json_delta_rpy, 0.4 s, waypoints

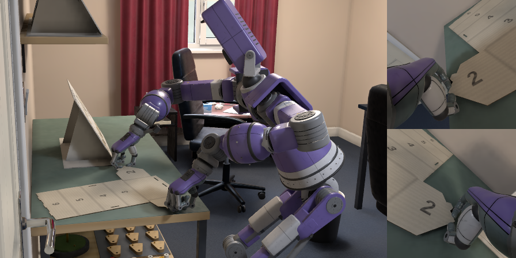R 569 -49 819, 0 0 -100, 94 35 0, 4, tips 18 32 106, 19 59 107, 6 43 72, -10 40 63. L 416 362 819, 0 0 -100, -94 -33 0, 3, tips 17 -32 106, 19 -57 107, 7 -43 72, -10 -40 63. Base. Camera 639 1829 1460, -17 -95 -25, -99 16 3

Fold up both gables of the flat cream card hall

{"right": {"position": {"x": -1.3, "y": 2.3, "z": 10.1}, "rotation": {"roll": 0.0, "pitch": 0.0, "yaw": 0.1}, "grip": 0.00, "thumb": {"thumb_x": 0.0, "thumb_y": 3.0, "thumb_z": -1.0}, "index": {"index_x": 1.1, "index_y": -6.0, "index_z": -1.8}, "middle": {"middle_x": 0.0, "middle_y": 0.0, "middle_z": -4.8}, "ring": {"ring_x": 0.0, "ring_y": 0.0, "ring_z": -4.7}}, "left": {"position": {"x": 0.9, "y": -3.2, "z": 9.5}, "rotation": {"roll": 0.0, "pitch": 0.0, "yaw": -0.1}, "grip": 0.00, "thumb": {"thumb_x": 1.0, "thumb_y": -3.0, "thumb_z": -1.0}, "index": {"index_x": 1.1, "index_y": 6.0, "index_z": -1.8}, "middle": {"middle_x": 0.0, "middle_y": -0.1, "middle_z": -4.8}, "ring": {"ring_x": 0.0, "ring_y": 0.0, "ring_z": -4.6}}, "base": {"forward": -0.1, "left": 0.1, "turn_left": 0.0}}
